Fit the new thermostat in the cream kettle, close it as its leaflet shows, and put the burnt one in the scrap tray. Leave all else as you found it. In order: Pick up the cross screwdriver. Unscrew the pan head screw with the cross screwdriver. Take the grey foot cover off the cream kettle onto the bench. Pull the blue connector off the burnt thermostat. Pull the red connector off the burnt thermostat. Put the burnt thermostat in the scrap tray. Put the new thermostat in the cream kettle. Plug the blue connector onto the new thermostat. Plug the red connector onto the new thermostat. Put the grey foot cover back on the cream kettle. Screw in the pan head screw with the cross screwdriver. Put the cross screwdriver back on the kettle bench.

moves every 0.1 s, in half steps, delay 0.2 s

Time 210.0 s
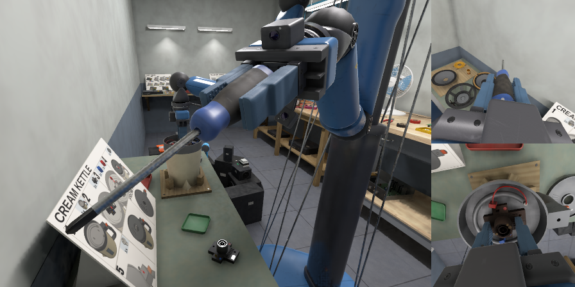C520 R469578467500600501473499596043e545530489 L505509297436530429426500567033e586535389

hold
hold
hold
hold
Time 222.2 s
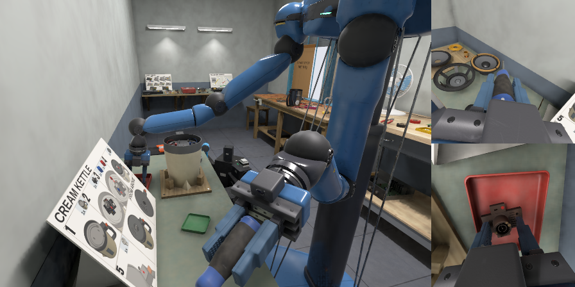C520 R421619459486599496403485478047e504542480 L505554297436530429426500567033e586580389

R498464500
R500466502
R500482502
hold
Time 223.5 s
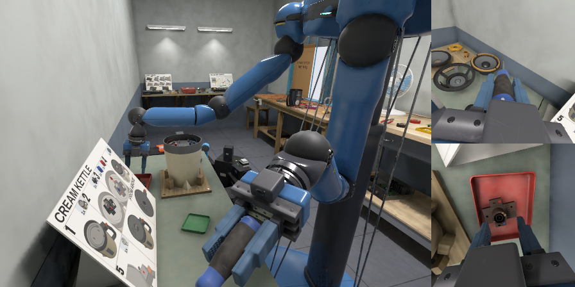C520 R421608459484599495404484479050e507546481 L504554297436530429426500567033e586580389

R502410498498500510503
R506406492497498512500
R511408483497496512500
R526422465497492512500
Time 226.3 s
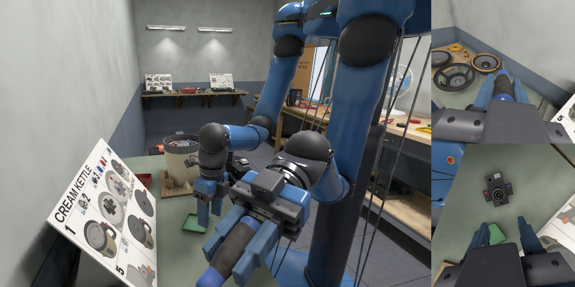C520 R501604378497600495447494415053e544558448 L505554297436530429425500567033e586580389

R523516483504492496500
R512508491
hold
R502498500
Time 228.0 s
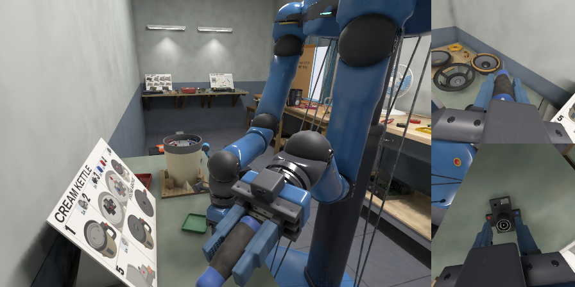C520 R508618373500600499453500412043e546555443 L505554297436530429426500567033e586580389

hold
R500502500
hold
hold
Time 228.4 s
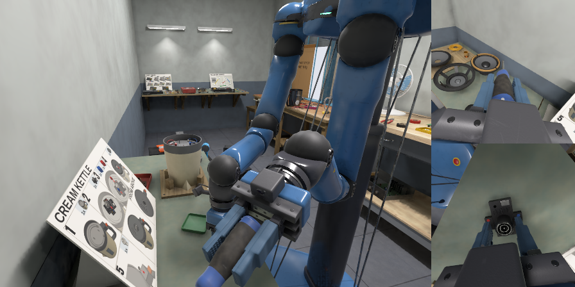C520 R508620373500600499453499412043e546555443 L505554297436530429426500567033e586580389

R500498500500500500460
R500498500500500500460
R500498500500500500460
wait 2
R502500500500500500466
hold
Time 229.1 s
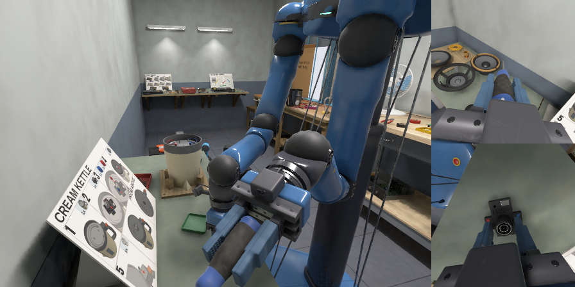C520 R508620373500600499453499412033e546555443 L505554297436530429426500567033e586580389

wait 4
R500498500 L500496500
R500490500e500490500 L500488500e500490500
R500476500e500476500 L500476500e500476500
R500464500e500464500 L502464502e500464502
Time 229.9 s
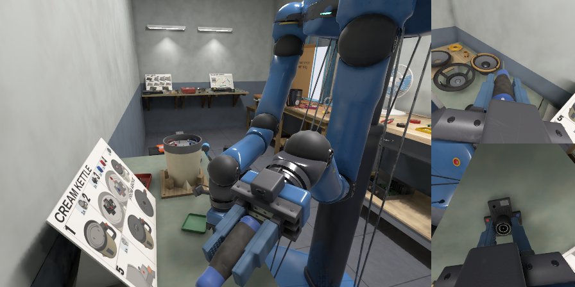C520 R508620373500600499453500412031e546555443 L505554297436530429426500567033e586580389

R500454502e500462502 L502456502e500460498
R500446502e502462502 L502448502e496460494
R500452500e500462502 L500450500e496460496
R500460500e500460500 L500458500e498460498
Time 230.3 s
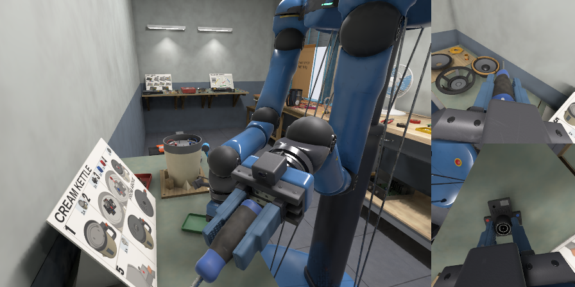C520 R508613373500600499453499412031e546548443 L505547297436530429426500567033e586573389

R500464500e500460500 L500464500e502460502
R500462500e500460500 L500462500e502460502
R500458500e500460500 L500458502e500460500
R502460502e502462500 L500458502e500460500
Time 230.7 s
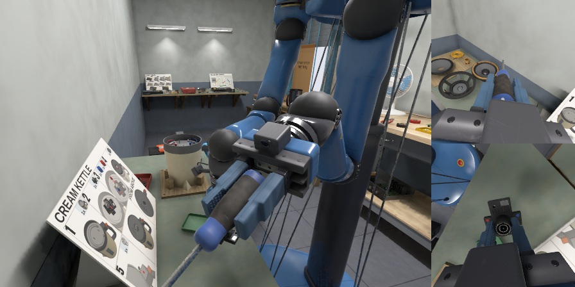C520 R508603373500600499453499412031e546539443 L505537297436530429426500567033e585564388

R502460502e502462502 L500460500e500460500
R500460500e500460500 L502458500e500460500
R500458500e500460500 L502458500e500460500
R500460500e500460500 L500460500e500460500
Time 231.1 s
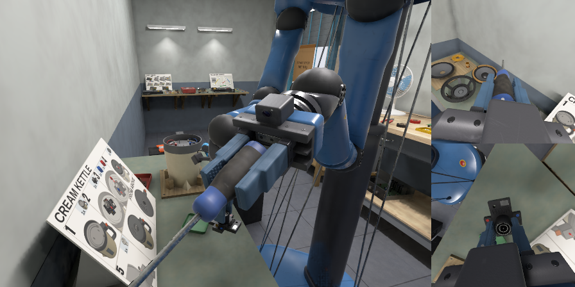C520 R508594373500600499453499412031e546531443 L504528297436530429426500567033e585556388

R500462500e500460500 L500462502e502460502
R500462500e500460500 L500462502e502460502
R500460500e500462502 L500458500e500460500
R500460502e502462502 L500460500e500460500
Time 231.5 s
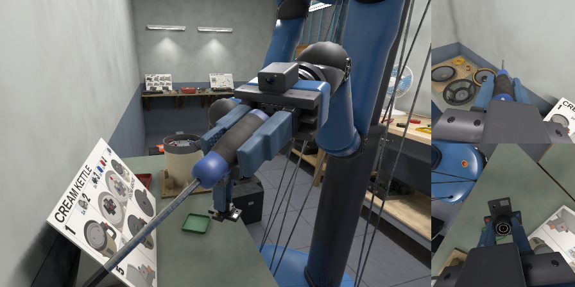C520 R508586373500600499453499412031e546522443 L505519297436530429426500567033e585547388

R500466502e500460500 L502466500e504460504
R500476500e500462500 L502476502e506462508
R502486500e500478500 L500486502e504478506
hold
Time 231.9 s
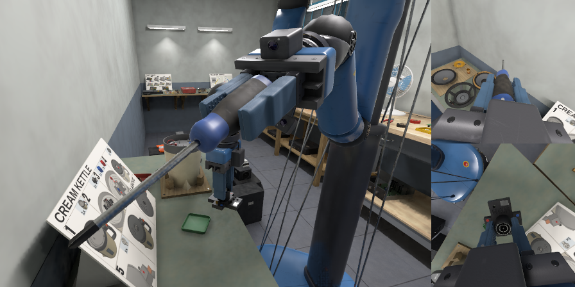C520 R508578373500600499453499412031e546513443 L505511297436530429426500567033e585538389

R500498500 L500498500
hold
hold
hold
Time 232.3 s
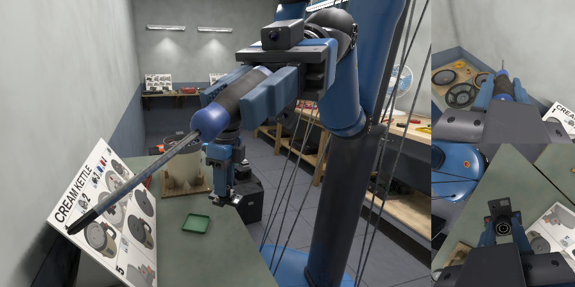C520 R508576373500600499453499412031e546510443 L505510297436530429426500567033e586535389

R498498504500504500500
R496496510500510500500
R491494516500516500500
R487492519500522500500
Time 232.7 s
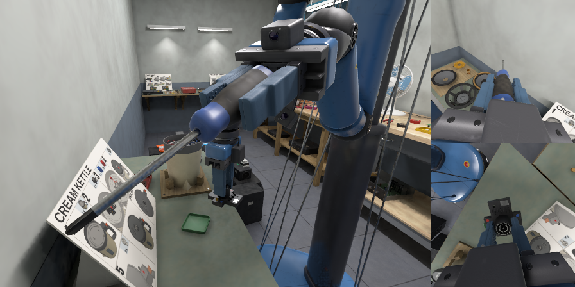C520 R508576373500600499452500412031e546510443 L505510297436530429426500567033e586535389

R483490525500526500500
R481488529500530500500
R481490529500534500500
R483490529500534502500
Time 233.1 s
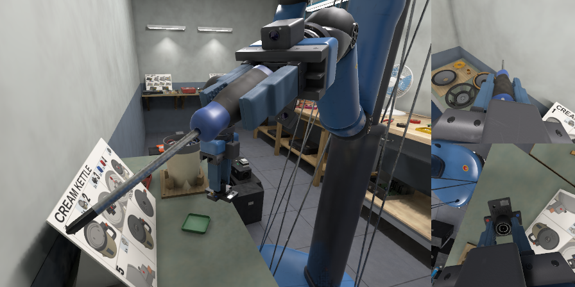C520 R505574377500600499439499421031e545513446 L505510297436530429426500567033e586535389

R483490529500532500500
R481488529500534500500
R479488529502534500500
R481490531502532500500
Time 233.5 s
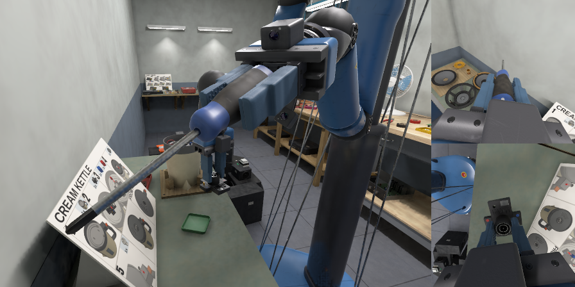C520 R501572384500600499421499439031e545516451 L505509297436530429426500567033e586535389

R481488531500532500500
R481488529500534500500
R481488529500534500500
R483488529500534500500
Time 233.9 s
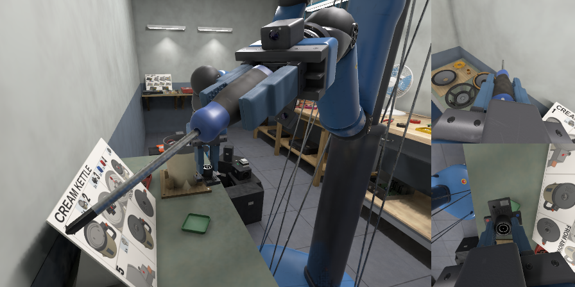C520 R497570390499600499408499461031e544518454 L504510297436530429426500567033e586535389

R483488527500534500500
R483490529500532500500
R481490529500532500500
R481490529502534500500
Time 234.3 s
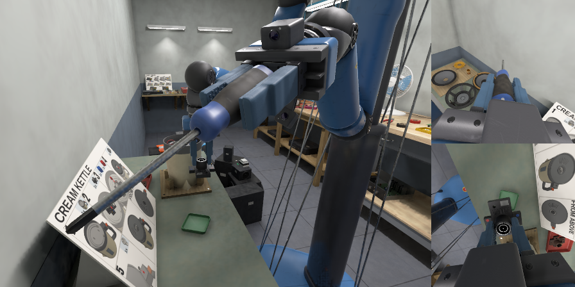C520 R493568396499600499401499486031e543519458 L505509297436530429426500567033e586535389

R483490529502534500500
R485494531500532500500
R487496531500532500500
R489496531500534500500
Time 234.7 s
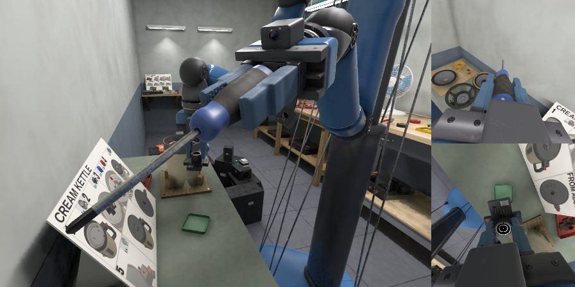C520 R489566402499600500401499512031e541520461 L505509297436530429426500567033e586535389

R489496529500534500500
R489498529500532500500
R487498529500532502500
R487498529500534500500
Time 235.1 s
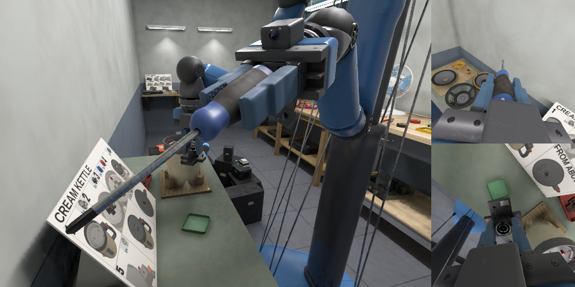C520 R486565409499600500407499537031e541522464 L505509297436530429426500567033e586535389

R489500531500534500500
R489500531502532500500
R489500529502532500500
R489498527500534500500
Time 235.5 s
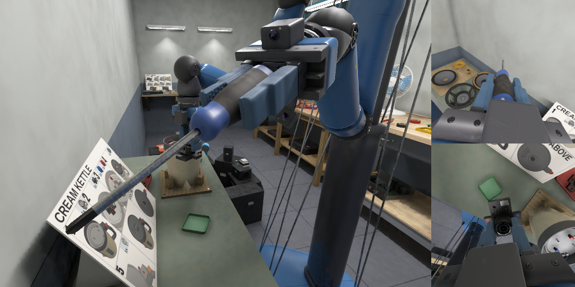C520 R483565415499600500419499559031e541523468 L505509297436530429426500567033e586535389

R491498528500534500500
R489498529500534500500
R489500529500534500500
R489498529500532500500
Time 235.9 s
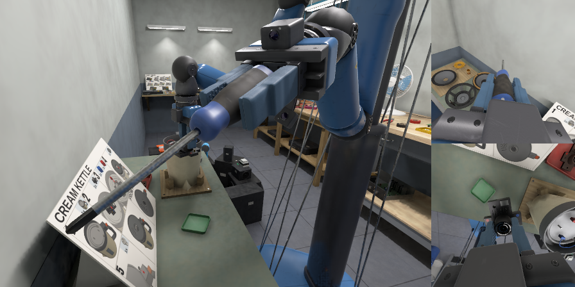C520 R480565421499600501437499578031e541524470 L505509297436530429426500567033e586535389

R489498531500532500500
R489498531500534500500
R489500531500534500500
R489498529500532500500
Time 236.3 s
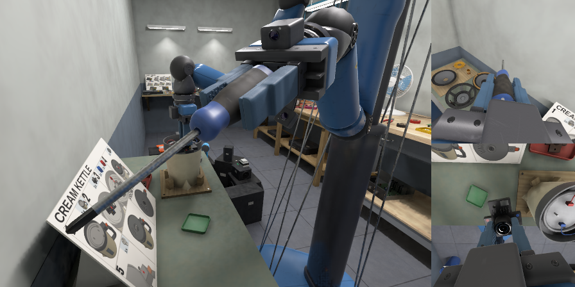C520 R478565428500600501459499591031e541525473 L505509297436530429426500567033e586535389

R489498529500532500500
R489498529502534500500
R491498530502534500500
R491498530500532502500
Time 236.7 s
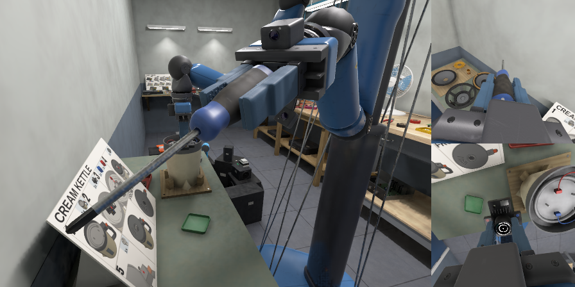C520 R475564434500600501483499599031e541525476 L505509297436530429426500567033e586535389

R493500530500532502500
R495498530500534500500
R497498530500534500500
R497498532500532500500
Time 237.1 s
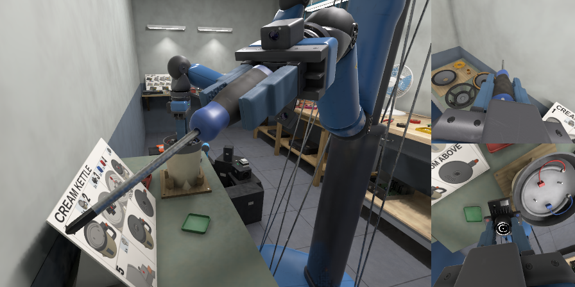C520 R473564441500600501509499600031e541526479 L504509297436530429426500567033e586535389

R497500530500532500500
R495500530500534500500
R495500528500534500500
R495502528500534500500
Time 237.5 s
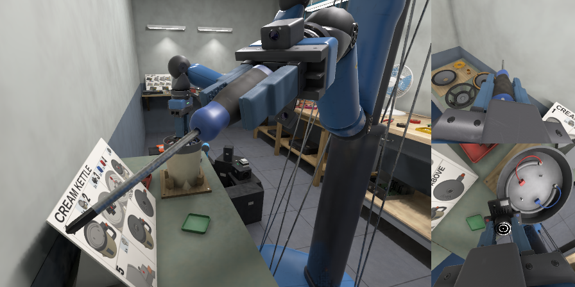C520 R472564448500600501534499594031e542527482 L505509297436530429426500567033e586535389

R495502530500532500500
R495498530500532500500
R495498530500534500500
R495498530500534500500
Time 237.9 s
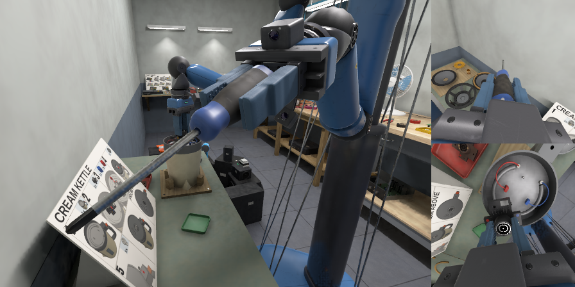C520 R471565454500600501557499582031e542528484 L505509297436530429426500567033e586535389

R495500530500532500500
R495500530502532500500
R493500532502534500500
R493500530500534500500
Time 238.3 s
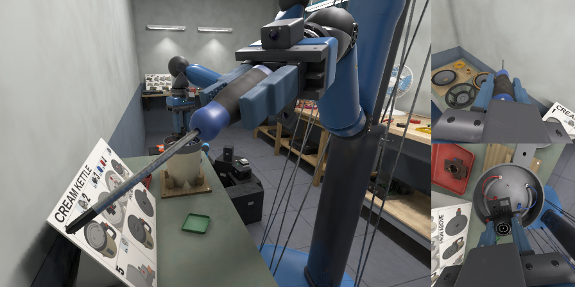C520 R470565461501600500576499565031e542528487 L505509297436530429426500567033e586535389

R495500530500534500500
R497502528500532500500
R497510526500528500500
R497518520500522500500
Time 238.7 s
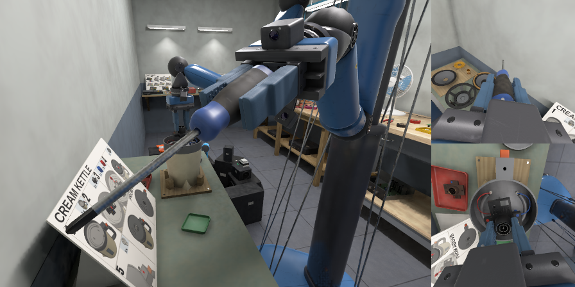C520 R468565468501600501590499543031e542529489 L505509297436530429426500567033e586535389

R499526512
R498528506500504502500
R500516502
R500504500
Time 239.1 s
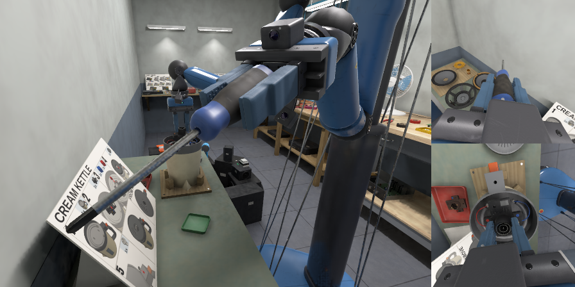C520 R468569472502600500596498528031e543529490 L505509297436530429426500567033e586535389

hold
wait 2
R500500498
R500502496498498500500
R500504496
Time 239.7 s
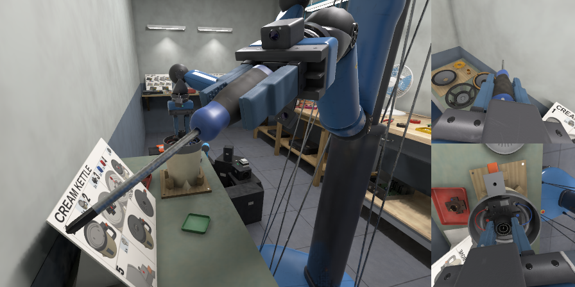C520 R468571473501600500596499528031e544529491 L505509297436530429426500567033e586535389

R500506500498500500500
R500504500
R500504500
hold
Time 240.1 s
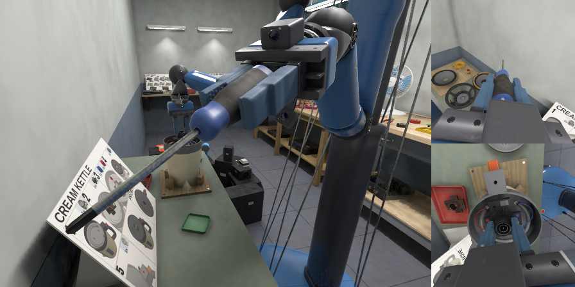C520 R467572472501600499596499528031e544529491 L505509297436530429426500567033e586535389

R502502500
hold
R500500498
R500500500
